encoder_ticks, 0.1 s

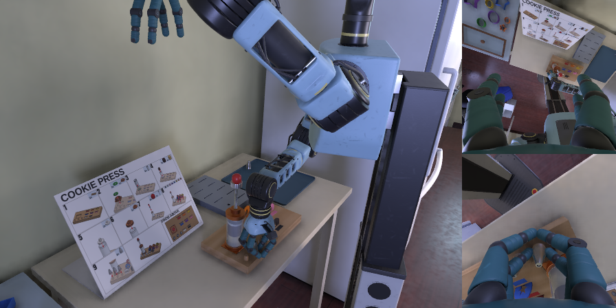R joints 14 3 -75 87 14 -88 34, 231 67 48, 0 0 -100, 76 65 0, 0, tips 19 -10 128, 19 4 127, -19 16 131, -19 -17 131. L joints 136 34 -100 75 -56 115 -45, 449 195 665, 0 0 -100, 0 -100 0, 112, tips 19 66 131, 19 -66 131, -19 -66 131, -19 66 131. Torso joints 883. Base. Camera 70 902 745, 26 -87 -41, -95 -30 2
2204,2080,1191,3041,2207,1044,2437,0,19,-10,128,19,4,127,-19,16,131,-19,-17,131,3598,2440,911,2905,1409,3358,1539,112,19,66,131,19,-66,131,-19,-66,131,-19,66,131,883,0,0,2048

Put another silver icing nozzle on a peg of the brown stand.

2204,2080,1191,3040,2207,1046,2435,23,19,-24,131,19,22,131,-19,22,131,-19,-23,131,3598,2440,911,2904,1409,3358,1538,112,19,66,131,19,-66,131,-19,-66,131,-19,66,131,883,0,0,2048
